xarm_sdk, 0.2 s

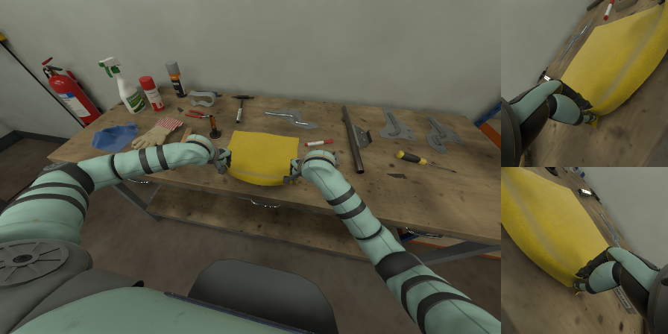R 491 -58 184, 0 0 -100, 97 26 0, 0, tips 13 30 105, 18 42 106, 3 42 106. L 485 203 186, 1 0 -100, -97 26 -1, 0, tips 13 -31 106, 18 -43 106, 6 -43 106. Base. Head 12 48. Camera 97 17 702, 61 14 -78, 21 -98 -1
right.set_servo_cartesian([490.9, -58.4, 184.2, -180.0, 0.3, 105.1])
right.set_gripper_position(0)
right.move_thumb(12.6, 30.0, 105.3)
right.move_index(18.3, 42.2, 105.6)
right.move_middle(3.3, 42.1, 105.5)
left.set_servo_cartesian([485.0, 203.4, 186.2, -179.7, 0.0, -104.8])
left.set_gripper_position(0)
left.move_thumb(13.2, -31.0, 105.6)
left.move_index(18.5, -43.2, 105.9)
left.move_middle(5.7, -43.2, 105.6)
base.move(0.0, 0.0, 0.0)
head.move(12.1, 48.1)

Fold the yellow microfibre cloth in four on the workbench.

right.set_servo_cartesian([485.6, -58.0, 193.9, -180.0, 0.3, 105.1])
right.move_thumb(16.4, 60.0, 91.4)
right.move_index(15.3, 22.6, 95.6)
right.move_middle(3.8, 32.8, 100.0)
left.set_servo_cartesian([479.5, 204.8, 194.7, -179.8, 0.0, -104.8])
left.move_thumb(16.6, -62.2, 90.0)
left.move_index(15.8, -23.7, 95.6)
left.move_middle(4.3, -33.0, 99.8)
base.move(-0.3, 0.3, 0.0)
head.move(12.2, 48.0)
